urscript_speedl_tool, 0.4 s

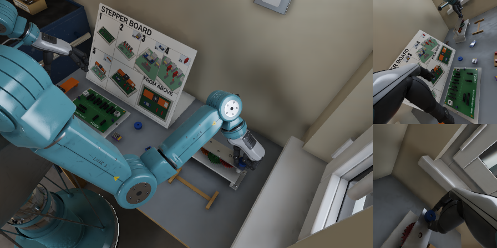R 218 669 348, 0 100 -1, 80 0 -60, 10, tips 8 29 124, 16 64 126, 7 45 69. L -346 606 625, 0 100 0, -95 0 -31, 96, tips 15 12 123, 21 -106 124, 4 -106 125. Base. Camera 786, 6 81 58, 100 -7 0

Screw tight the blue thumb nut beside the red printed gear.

speedl(in_tool([0.000, 0.000, 0.000, 0.00, 0.00, 0.00]), a=5) # right
rq_move(207) # right
set_thumb([-0.021, -0.010, 0.000]) # right
set_index([0.019, 0.010, 0.000]) # right
set_middle([0.000, 0.000, 0.000]) # right
speedl(in_tool([0.000, 0.000, 0.000, 0.00, 0.00, 0.00]), a=5) # left
rq_move(0) # left
set_thumb([0.000, 0.000, 0.000]) # left
set_index([0.000, 0.000, 0.000]) # left
set_middle([0.000, 0.000, 0.000]) # left
set_base([0.000, 0.000, 0.000])
